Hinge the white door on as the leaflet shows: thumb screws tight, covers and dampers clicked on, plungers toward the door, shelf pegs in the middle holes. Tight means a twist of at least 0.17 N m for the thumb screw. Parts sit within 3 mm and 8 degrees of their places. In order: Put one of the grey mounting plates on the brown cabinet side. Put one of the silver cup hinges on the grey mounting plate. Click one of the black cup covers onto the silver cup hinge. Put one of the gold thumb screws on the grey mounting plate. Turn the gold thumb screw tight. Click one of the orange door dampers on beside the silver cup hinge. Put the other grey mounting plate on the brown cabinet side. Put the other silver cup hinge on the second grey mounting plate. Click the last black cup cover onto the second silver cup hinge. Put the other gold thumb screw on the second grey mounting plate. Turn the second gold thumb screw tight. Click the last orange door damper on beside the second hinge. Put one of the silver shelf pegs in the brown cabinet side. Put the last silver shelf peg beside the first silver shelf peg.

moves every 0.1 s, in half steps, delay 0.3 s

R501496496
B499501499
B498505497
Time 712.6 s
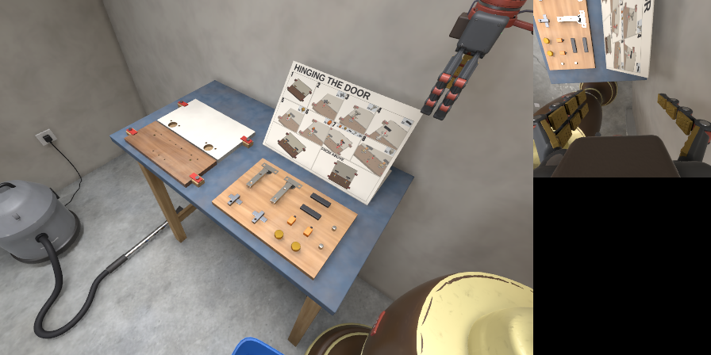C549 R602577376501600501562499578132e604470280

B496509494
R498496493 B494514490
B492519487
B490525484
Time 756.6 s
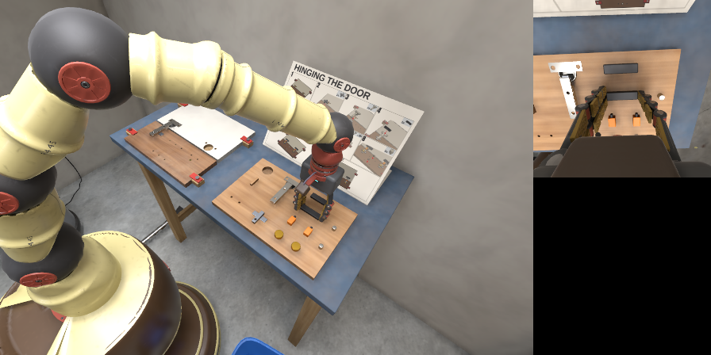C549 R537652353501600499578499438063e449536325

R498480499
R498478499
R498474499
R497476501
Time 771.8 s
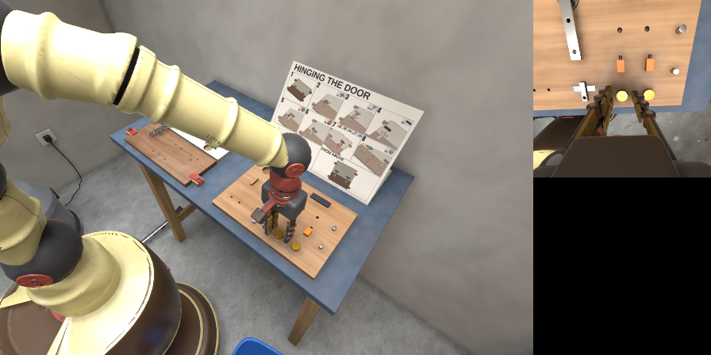C549 R514650334501600499578499438039e428526315

hold
hold
hold
hold
hold
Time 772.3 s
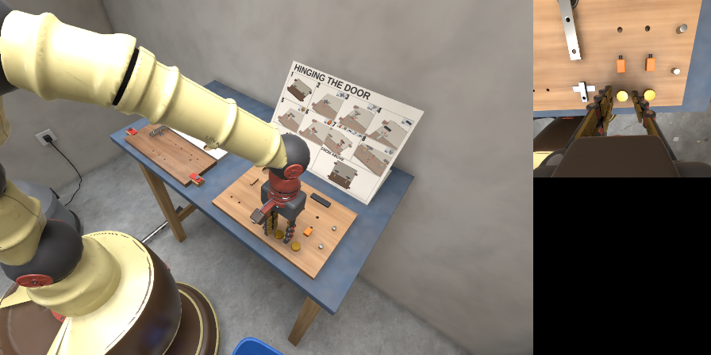C549 R514650334502600499578498438039e428526315

hold
hold
hold
hold
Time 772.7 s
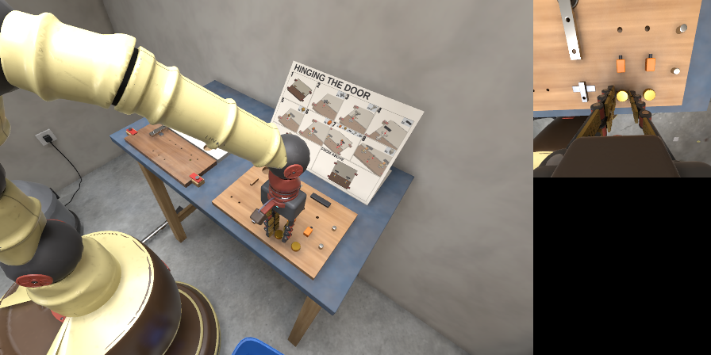C549 R514650334502600499578498438025e428526315

hold
hold
R498494499
R498490499
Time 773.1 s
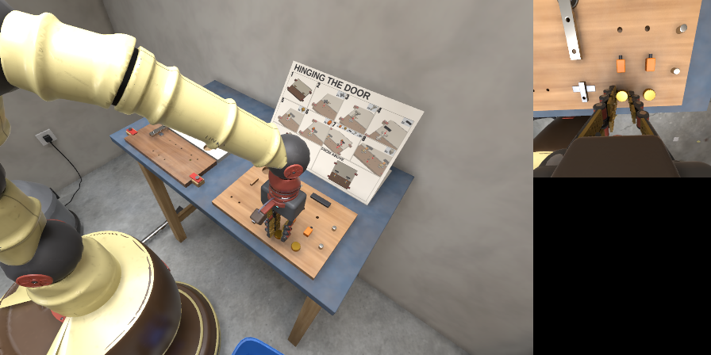C549 R514650334502600499578498438023e428526315

R498484499
R498476499
R498472499
R496470499
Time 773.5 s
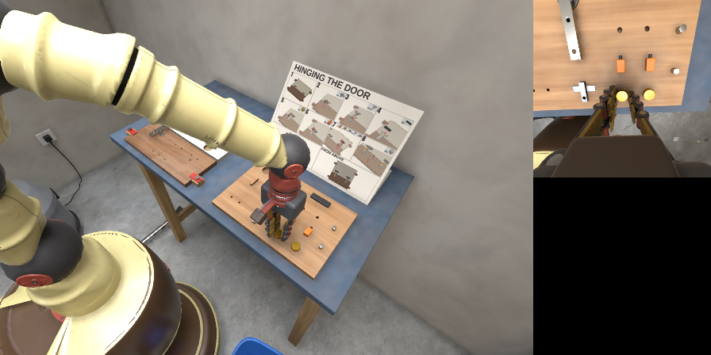C549 R514650334502600499578498438022e428526315

R496474499
R497480501
R497486501
hold
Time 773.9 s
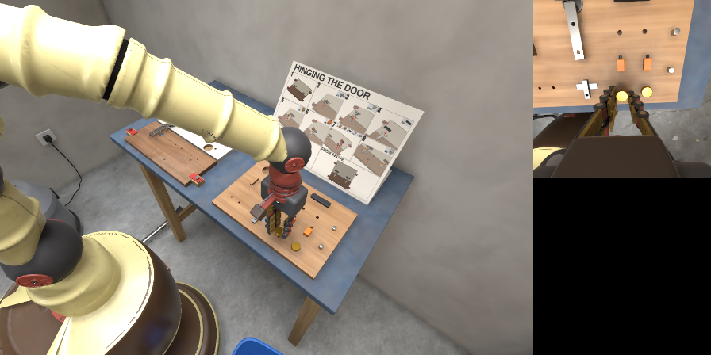C549 R514646333502600499578498438022e426525314

hold
hold
R494488505500494500500
R488478511500490500500
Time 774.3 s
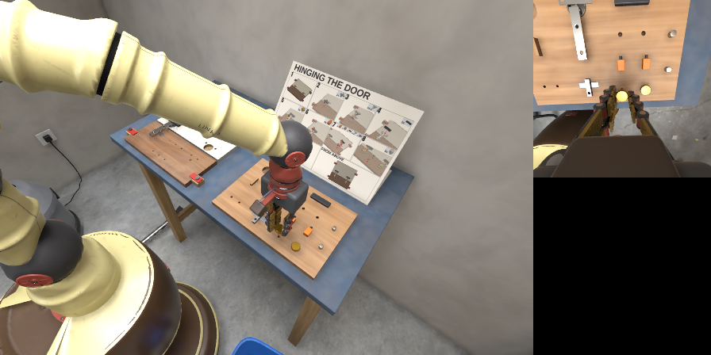C549 R514643334502600499578498438022e425524314

R475472526500488500500
R462478541500488500500
R450486558500486500500
R442492570500486500500
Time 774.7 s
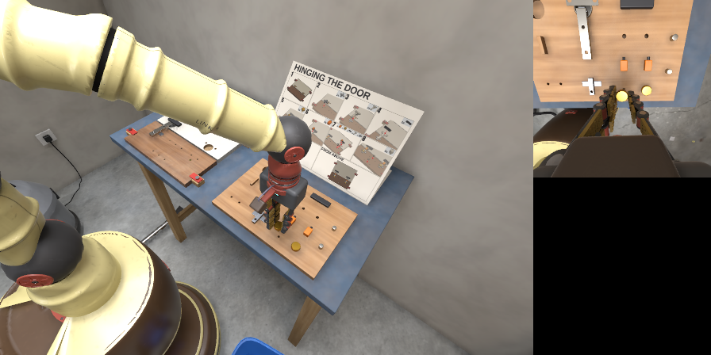C549 R513641335502600499581498441022e424524314

R432496582501486503500
R426496588501488503500
R422496589501488503500
R420496588502486501500
